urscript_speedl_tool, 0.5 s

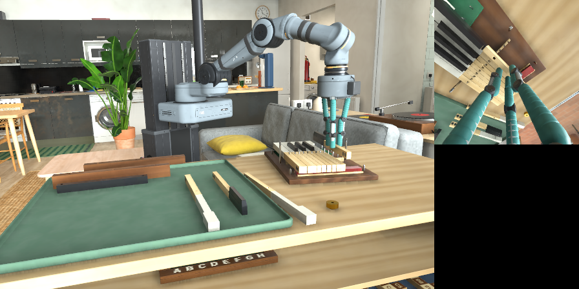R 342 213 949, 0 100 0, 100 0 5, 20. Base. Camera 303, -1 21 98, 100 4 0

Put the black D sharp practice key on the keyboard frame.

speedl(in_tool([0.000, 0.000, 0.006, 0.00, 0.00, 0.00]), a=5)
rq_move(234)
set_base([0.000, 0.000, 0.000])
